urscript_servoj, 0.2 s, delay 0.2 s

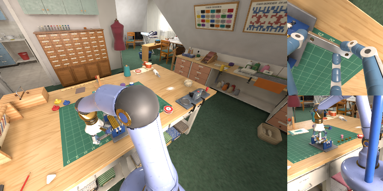R joints -8 14 15 110 -5 57 -69, 438 143 132, 0 -1 -100, -6 100 -1, 48, tips 0 -61 146, 14 11 147, -12 11 147. Torso joints 530. Camera 15 106 690, 68 -42 -60, -52 -85 0
servoj([-0.1378, 0.2386, 0.2593, 1.9176, -0.0801, 0.9933, -1.2011])
rq_move(169)
set_thumb([0.000, -0.061, 0.146])
set_index([0.014, 0.011, 0.147])
set_middle([-0.012, 0.011, 0.147])
set_torso([0.530])

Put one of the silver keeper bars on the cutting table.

servoj([-0.2207, 0.2841, 0.2893, 1.9568, -0.1047, 0.9141, -1.0726])
rq_move(196)
set_thumb([0.001, -0.054, 0.147])
set_index([0.000, 0.007, 0.141])
set_middle([0.004, 0.004, 0.138])
